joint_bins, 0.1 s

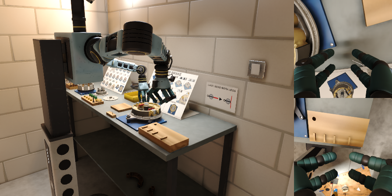R joints 31 105 -43 141 90 -74 122, 301 -334 201, 0 0 -100, 18 -98 0, 20, tips 19 -18 109, 19 18 109, -19 18 108, -19 -18 109. L joints 64 32 -83 79 -99 72 119, 504 112 62, -5 -22 -98, 25 94 -22, 34, tips 18 25 131, 19 -25 131, -19 -25 131, -19 25 131. Torso joints 814. Base. Camera -308 -1103 527, 54 79 -29, 82 -57 0

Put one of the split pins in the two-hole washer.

128 128 128 128 128 128 128 45 128 128 128 128 128 128 128 128 128 128 128 128 129 118 128 111 130 132 133 78 128 128 128 128 128 128 128 128 128 128 128 128 128 128 128 128
